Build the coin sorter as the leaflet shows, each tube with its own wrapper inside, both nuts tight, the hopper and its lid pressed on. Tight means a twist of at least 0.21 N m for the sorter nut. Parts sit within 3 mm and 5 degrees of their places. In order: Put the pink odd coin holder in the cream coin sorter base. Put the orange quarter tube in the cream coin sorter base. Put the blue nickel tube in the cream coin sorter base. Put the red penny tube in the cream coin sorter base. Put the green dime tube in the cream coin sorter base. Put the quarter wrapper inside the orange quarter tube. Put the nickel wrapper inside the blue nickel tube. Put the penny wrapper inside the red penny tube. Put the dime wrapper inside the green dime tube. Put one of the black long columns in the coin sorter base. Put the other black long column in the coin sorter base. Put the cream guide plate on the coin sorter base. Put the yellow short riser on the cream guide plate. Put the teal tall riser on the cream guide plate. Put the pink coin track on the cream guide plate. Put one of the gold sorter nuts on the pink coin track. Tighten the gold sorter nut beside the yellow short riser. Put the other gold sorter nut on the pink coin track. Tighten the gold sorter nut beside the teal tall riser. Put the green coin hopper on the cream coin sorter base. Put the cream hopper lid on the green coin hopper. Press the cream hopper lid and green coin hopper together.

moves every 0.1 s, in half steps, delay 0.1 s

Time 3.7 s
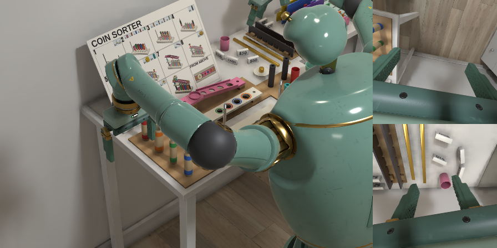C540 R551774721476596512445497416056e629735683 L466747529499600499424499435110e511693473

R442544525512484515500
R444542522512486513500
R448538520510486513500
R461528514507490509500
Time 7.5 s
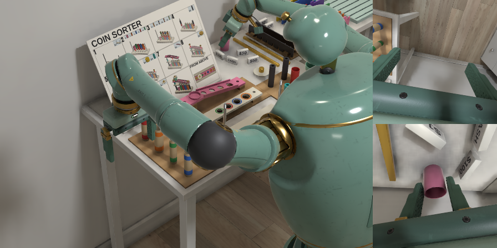C540 R528801731460590516459498409038e607752678 L466747529499600499424499435110e511693473

R500498500
R500498500500500500497
R502498500
R502498498502500500497
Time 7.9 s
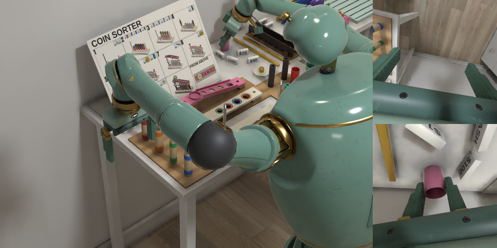C540 R528802731461590516459498409033e607752678 L466747529499600499424499435110e511693473

hold
R500500500500500500500
hold
hold
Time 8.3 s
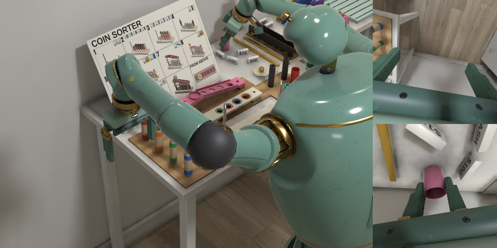C540 R528802731461590517459499409033e608752678 L466747529499600499424499435110e511693473

hold
R502488498
R502474498
R506454495
